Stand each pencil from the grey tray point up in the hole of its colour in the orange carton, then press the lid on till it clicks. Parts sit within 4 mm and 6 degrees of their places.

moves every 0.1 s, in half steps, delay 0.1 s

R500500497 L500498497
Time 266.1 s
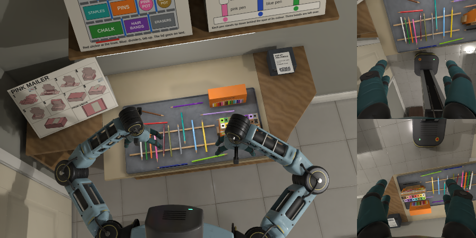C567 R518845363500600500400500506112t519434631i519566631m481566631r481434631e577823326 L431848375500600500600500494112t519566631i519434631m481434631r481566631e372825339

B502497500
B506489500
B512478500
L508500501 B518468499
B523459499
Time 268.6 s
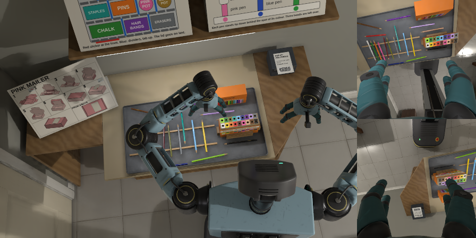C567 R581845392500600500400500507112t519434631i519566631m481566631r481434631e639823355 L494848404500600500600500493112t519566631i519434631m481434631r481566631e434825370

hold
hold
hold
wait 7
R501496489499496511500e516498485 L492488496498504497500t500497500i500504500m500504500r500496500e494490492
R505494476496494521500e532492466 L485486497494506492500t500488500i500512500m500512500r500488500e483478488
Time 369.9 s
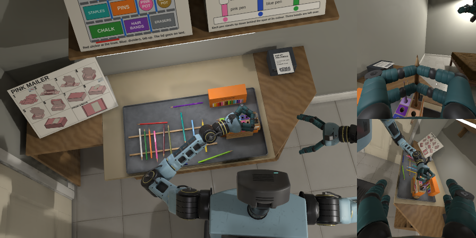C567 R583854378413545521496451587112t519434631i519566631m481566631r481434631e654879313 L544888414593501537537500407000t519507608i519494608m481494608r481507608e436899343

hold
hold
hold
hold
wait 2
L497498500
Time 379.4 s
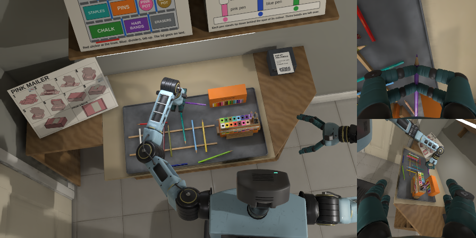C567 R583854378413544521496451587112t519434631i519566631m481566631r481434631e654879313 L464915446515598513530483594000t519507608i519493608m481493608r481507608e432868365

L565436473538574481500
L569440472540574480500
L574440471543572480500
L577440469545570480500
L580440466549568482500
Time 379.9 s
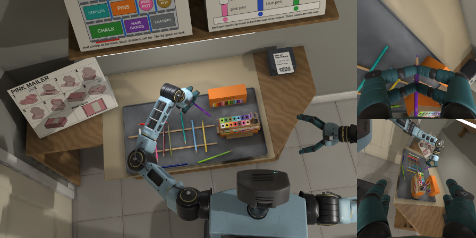C567 R583854378413544521496451587112t519434631i519566631m481566631r481434631e654879313 L478902441537589526567455559000t519507608i519493608m481493608r481507608e425869358

L583440467552566483500
L583442467553562484500
L582442465555560483500
L582440465558558483500
L583442467561554484500
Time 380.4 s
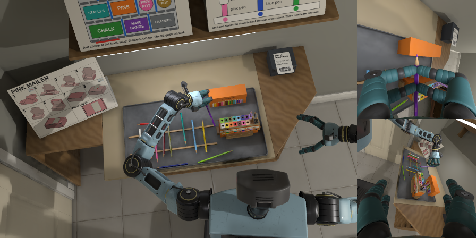C567 R583854378413544521496451587112t519434631i519566631m481566631r481434631e654879313 L495890435559573535576436505000t519507608i519493608m481493608r481507608e421870353

L584444468563552484500
L585444470566548484500
L585444470569544485500
L585446470571540484500
L584448471573536484500
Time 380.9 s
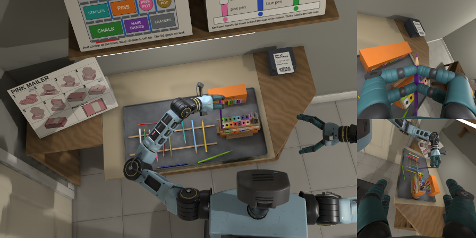C567 R583854378413545521496451587112t519434631i519566631m481566631r481434631e654879313 L513878429578549538563440451000t519507608i519493608m481493608r481507608e422875352

L581452471575534483500
L578460470576528484500
L576464471578524483500
L568474473576518484500
L559486478570512486500
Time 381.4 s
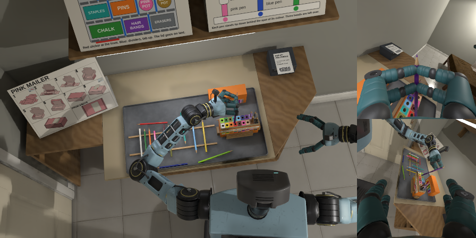C567 R583854378413545521496451587112t519434631i519566631m481566631r481434631e654879313 L530869423590520539543472414000t519507608i519493608m481493608r481507608e428884352

L544500481559508488500
L532514486543504490500
L517518489525502493500
L508514494
hold
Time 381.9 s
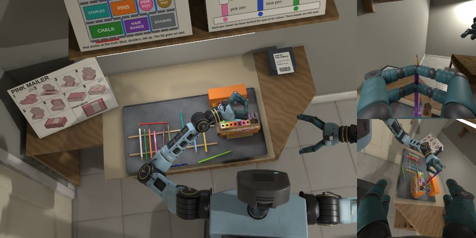C567 R583854378413545521496451587112t519434631i519566631m481566631r481434631e654879313 L538870420593501538538499407000t519507608i519493608m481493608r481507608e433892350

hold
hold
hold
L502504493
L504508492
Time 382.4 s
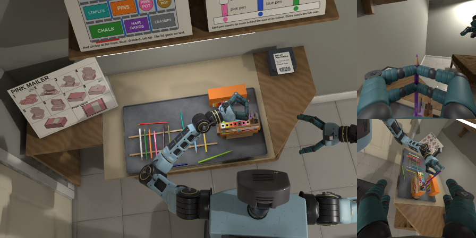C567 R583854378413544521496451587112t519434631i519566631m481566631r481434631e654879313 L538871420593500538538500407000t519507608i519493608m481493608r481507608e433893350

L504512492
L504510495
hold
L500504497
hold
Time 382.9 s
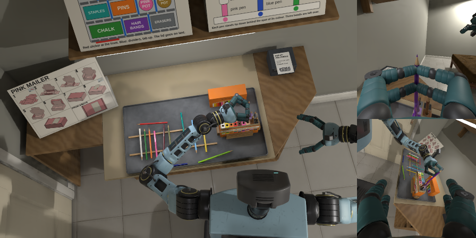C567 R583854378413544521496451587112t519434631i519566631m481566631r481434631e654879313 L539872419593500538538500407000t519507608i519494608m481493608r481507608e433893349

L498500497
hold
hold
L499504498
L500512497
L500518497
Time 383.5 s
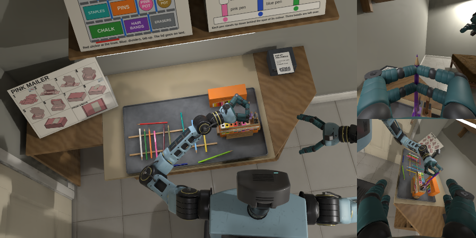C567 R583854378413544521496451587112t519434631i519566631m481566631r481434631e654879313 L539873419593500538538500407000t519507608i519493608m481493608r481507608e434894349

L500522497
L499530498
L500540500501500502500t500495497i500508493m500508493
L500554500
L500566500500500503500
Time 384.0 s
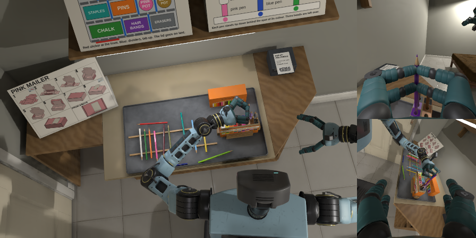C567 R583854378413545521496451587112t519434631i519566631m481566631r481434631e654879313 L539881420593500538538500407000t519507608i519493608m481493608r481507608e435897346

L499564498
L500554497
L500534497
hold
L499506498
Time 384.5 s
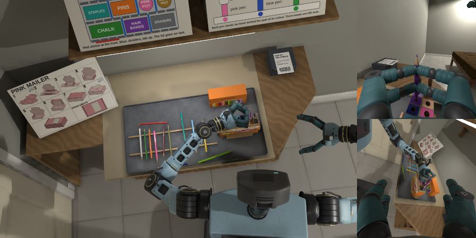C567 R583854378413545521496451587112t519434631i519566631m481566631r481434631e654879313 L539890419593501538538500407000t519507608i519493608m481493608r481507608e438902342

hold
hold
hold
Lt500498498i500504497m500504497r500496497
L499498498t500500499i500501500m500501500r500499500
Lt500502500i500498500m500498500r500502500
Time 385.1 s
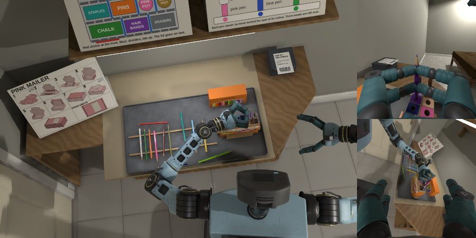C567 R583854378413544521496451587112t519434631i519566631m481566631r481434631e654879313 L539891420593501538538500407000t519507608i519493608m481493609r481507608e438902342

Lt500504500i500496500m500496500r500504500
hold
Li500497500m500497500
hold
Lt500501501
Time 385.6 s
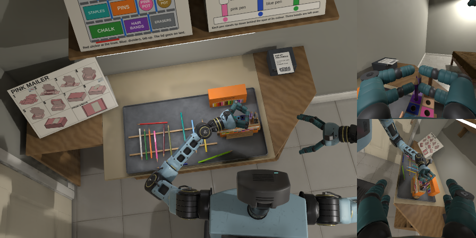C567 R583854378413544521496451587112t519434631i519566631m481566631r481434631e654879313 L539891420593501538538500407006t519511608i519489608m481489609r481511608e438902342

L498498497i500499501r500501501
L495498496
L488494494m500499500
L479488489
L470472488
L466450486
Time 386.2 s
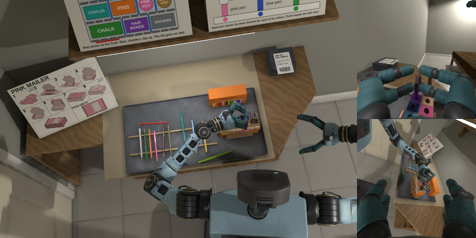C567 R583854378413544521496451587112t519434631i519566631m481566631r481434631e654879313 L537890419593501538538500407007t519512609i519488609m481488609r481512609e435900341

L468424484
L472402486
L480408487
L488438491
hold
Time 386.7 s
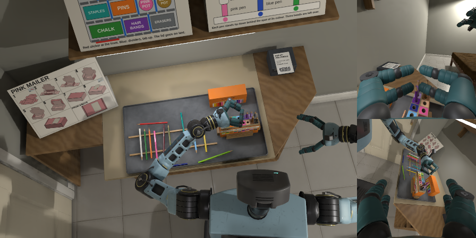C567 R583854378413544521496451587112t519434631i519566631m481566631r481434631e654879313 L531874416593502538538500407007t519512609i519488609m481488609r481512609e428892343

L498490497
hold
hold
L500490500492494506500t500506500i500494500m500494500r500506500
L500480500481486512500t500515503i500484503m500485503r500516503
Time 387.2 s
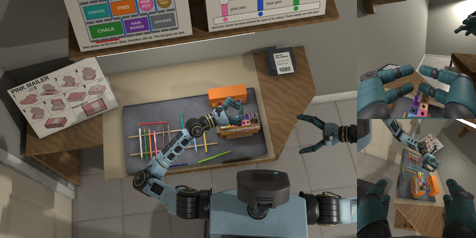C567 R583854378413544521496451587112t519434631i519566631m481566631r481434631e654879313 L531872416593502538538500407008t519512609i519488609m481488609r481512609e427890344

L501472504469476522500t500526514i500472516m500472517r500528516
L497472510461466528500t500531521i500467521m500467522r500533521
L496474518452456532500t500522517
L497480525448450535500t500510508
L496488528447446536500t500504502m500495502
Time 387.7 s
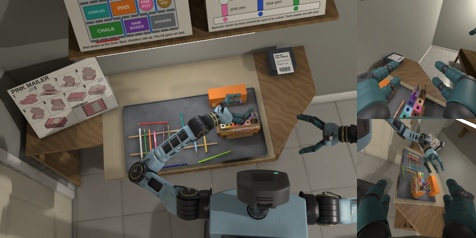C567 R583854378413545521496451587112t519434631i519566631m481566631r481434631e654879313 L531868418582528551556486418078t519547630i519453630m481452630r481547630e428881354

L498498527445446537500
L498512527446448539500
L501526527445450540500
L504540528445452540500
L504552528445452540500
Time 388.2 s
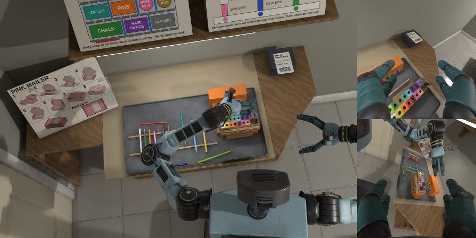C567 R583854378413545521496451587112t519434631i519566631m481566631r481434631e654879313 L531871425549566556585479451084t519550631i519450631m481450631r481550631e444873371

L505566526445452540500
L504580525446452539500
L504594522445454537500
L503608520447456536500
L503620520448458535500e597484514
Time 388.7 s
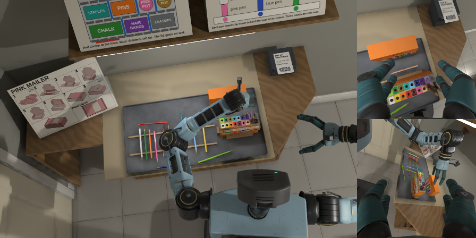C567 R583854378413545521496451587112t519434631i519566631m481566631r481434631e654879313 L531887431512593535599492489084t519550631i519450631m481450631r481550631e464867380

L502628519453458534500
L499626518458462530500
L498622514462466526500
L498604507472476519500
L497584502481484512500
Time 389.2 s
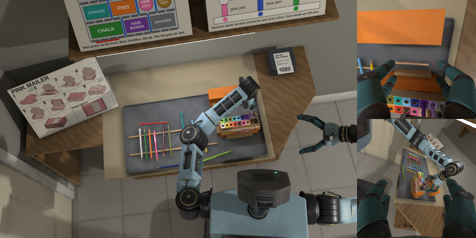C567 R583854378413545521496452587112t519434631i519566631m481566631r481434631e654879313 L531912435485599503598515515084t519550631i519450631m481450631r481550631e485865380

L496554498
L498528497
L499510496500500500500
hold
hold
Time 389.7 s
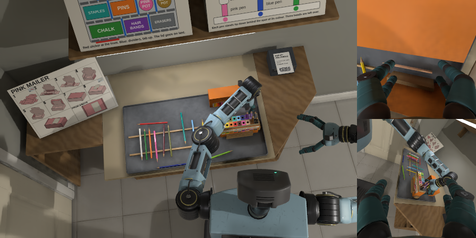C567 R583854378413545521496451587112t519434631i519566631m481566631r481434631e654879313 L530921435481598496596520519084t519550631i519450631m481450631r481550631e490865379

hold
hold
L496508495
L495514494
L494520492
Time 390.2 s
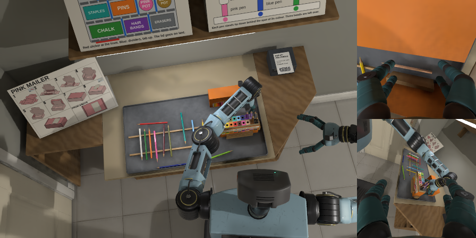C567 R583854378413544521496451587112t519434631i519566631m481566631r481434631e654879313 L530922435481598496596520519084t519550631i519450631m481450631r481550631e490866379

L494522492
L497522492
L498518494
L499514496
L498510497
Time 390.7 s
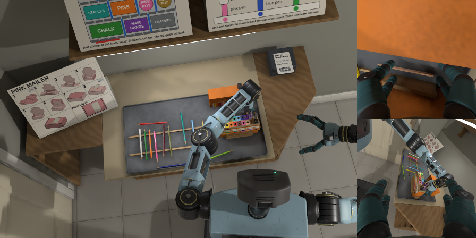C567 R583854378413544521496451587112t519434631i519566631m481566631r481434631e654879313 L530926434481598496596520519084t519550631i519450631m481450631r481550631e489868378

L485506497
L471500495
L461500495
L458500495
L458500495
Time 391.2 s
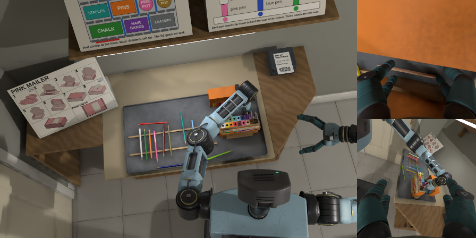C567 R583854378413544521496451587112t519434631i519566631m481566631r481434631e654879313 L525927433481598497596519519084t519550631i519450631m481450631r481551631e483870379

L458500495
L457500493r500498500
L458500492r500498501
L458500492
L458500492
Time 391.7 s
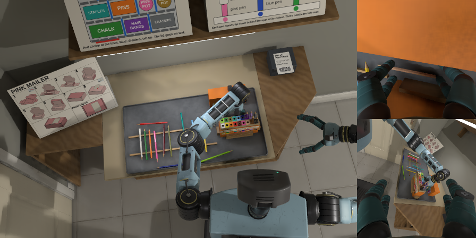C567 R583854378413544521496451587112t519434631i519566631m481566631r481434631e654879313 L517927432481598497596519519084t519550631i519450631m481450631r481551631e474872379

L457500493
L457500493r500497500
L458500495
L458502495r500497500e470510493
L458502495e471512492
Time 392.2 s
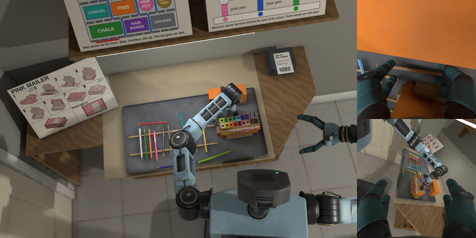C567 R583854378413544521496451587112t519434631i519566631m481566631r481434631e654879313 L509927431481598497596519519084t519550631i519450631m481450631r481550631e466873378

L460500493
L471496495
L485490497
L494478499
L497468500r500501500
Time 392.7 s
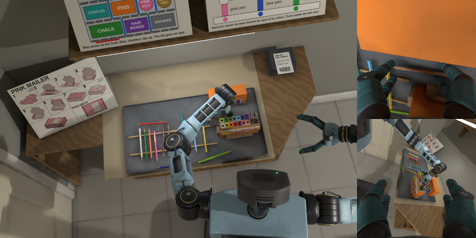C567 R583854378413544521496451587112t519434631i519566631m481566631r481434631e654879313 L504926431481598496596519519084t519550631i519450631m481450631r481549631e461874377

L496472498
hold
hold
L499498498
hold
hold
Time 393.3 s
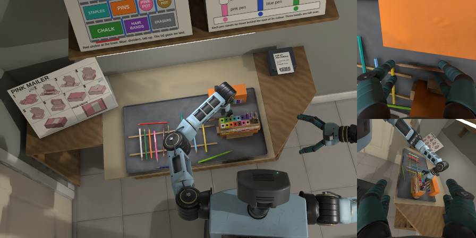C567 R583854378413544521496451587112t519434631i519566631m481566631r481434631e654879313 L504922431481598496596520519084t519550631i519450631m481450631r481550631e461873377

L518500504
L539502511
L553502517
L557504519
L541508514
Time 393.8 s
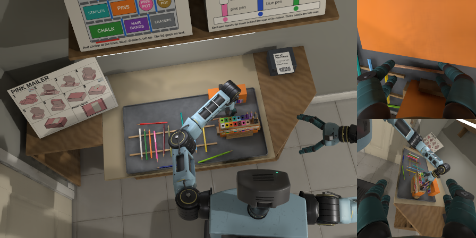C567 R583854378413545521496451587112t519434631i519566631m481566631r481434631e654879313 L511923433481598496596520519084t519550631i519450631m481450631r481550631e469871379

L523510507
L507514502
L500514500
L497514500
L496512498
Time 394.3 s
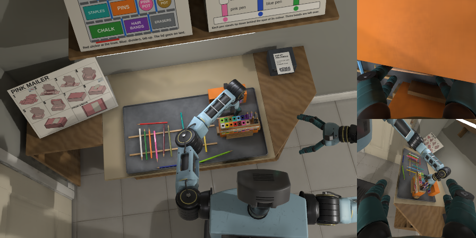C567 R583854378413545521496451587112t519434631i519566631m481566631r481434631e654879313 L514926435481598496596520519084t519550631i519450631m481450631r481550631e473871379

L486508495
L472504494
L461500492
L457498493
L457498493
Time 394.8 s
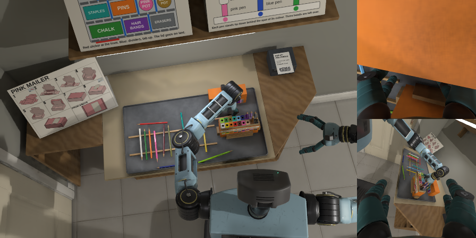C567 R583854378413544521496451587112t519434631i519566631m481566631r481434631e654879313 L509927434481598497596519519084t519550631i519450631m481450631r481550631e468873378

L458498492
L470494493
L484486495
L493474498
L497468500
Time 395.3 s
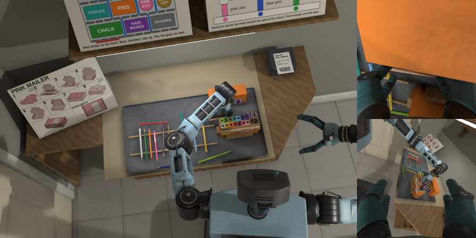C567 R583854378413544521496451587112t519434631i519566631m481566631r481434631e654879313 L504925433481598496596519519084t519550631i519450631m481450631r481550631e463873378

L499474498
L499484498
hold
hold
hold
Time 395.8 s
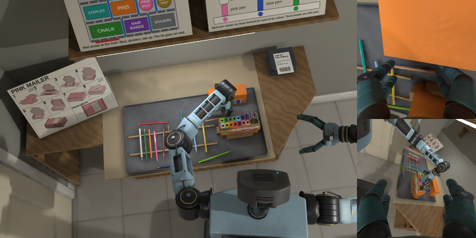C567 R583854378413544521496451587112t519434631i519566631m481566631r481434631e654879313 L504921433481598496596520519084t519550631i519450631m481450631r481550631e463871378

L501474494500496490500t500506500i500494500m500494500r500506500
L504452489500490480500t500515500i500484500m500484500r500516500
L502438476500470470500t500515500e450486493
L495442461496450465500e428482485
L488456449492428466500
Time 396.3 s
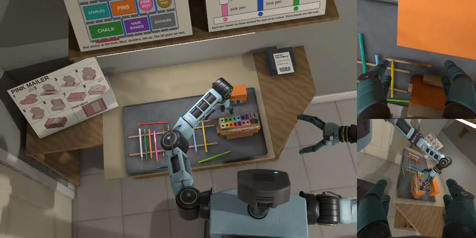C567 R583854378413544521496451587112t519434631i519566631m481566631r481434631e654879313 L505913430495600495594506532112t519566631i519435631m481435631r481565631e456869377

L483472442485412471500
L483486442479402479500
L484496447473396485500
L484502449470394493500
L482508451466396498500
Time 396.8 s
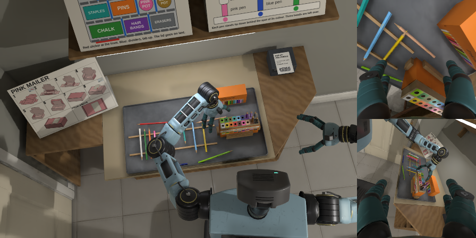C567 R583854378413544521496451587112t519434631i519566631m481566631r481434631e654879313 L502910420516598487554502584112t519566631i519434631m481434631r481566631e443873371

L483516448467406503500
L483526448471420505500
L486542455480448503500
L489550466
L491542479
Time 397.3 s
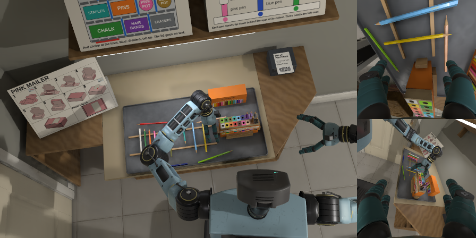C567 R583854378413544521496451587112t519434631i519566631m481566631r481434631e654879313 L499916410523595481508518598112t519566631i519434631m481434631r481566631e436877365

hold
hold
hold
hold
L500506497
L500512497
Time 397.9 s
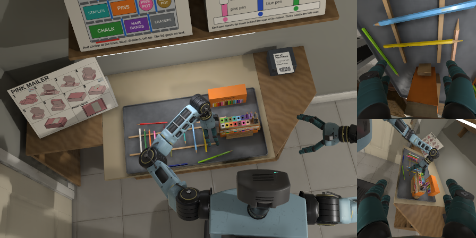C567 R583854378413545521496451587112t519434631i519566631m481566631r481434631e654879313 L499919409523595480507519598112t519566631i519434631m481434631r481566631e436878363

L500518497
L500518497
L500518497
L500518497
L500516497
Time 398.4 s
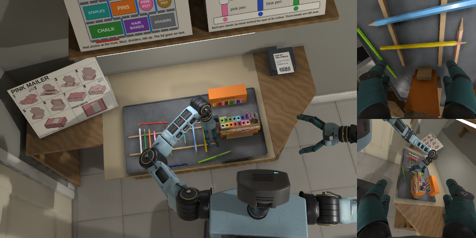C567 R583854378413545521496451587112t519434631i519566631m481566631r481434631e654879313 L499923409523595480507519598112t519566631i519434631m481434631r481566631e436880363

L499512498
L496508505
L497504512
L496500518
L499500521
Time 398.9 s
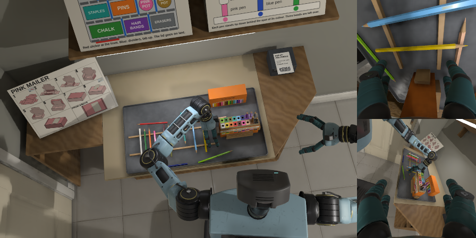C567 R583854378413545521496451587112t519434631i519566631m481566631r481434631e654879313 L499925411523595480507519598112t519566631i519434631m481434631r481566631e437880363

L497498522
L494498522
L494498522
L494498522
L496498521
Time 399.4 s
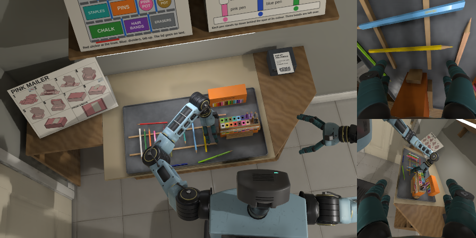C567 R583854378413545521496451587112t519434631i519566631m481566631r481434631e654879313 L498925416523595480507519598112t519566631i519434631m481434631r481566631e439879366

L496498518
L497494512
L499486506
L498474501
L498466501
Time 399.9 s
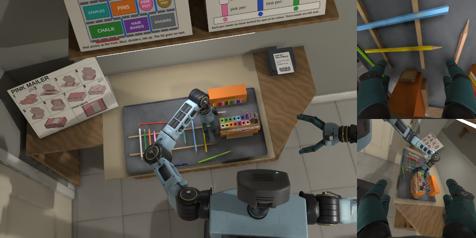C567 R583854378413545521496451587112t519434631i519566631m481566631r481434631e654879313 L498923418523595480507519598112t519566631i519434631m481434631r481566631e441878367

L498472501
hold
L499494498
hold
hold
L484518502t500488500i500512500m500512500r500488500
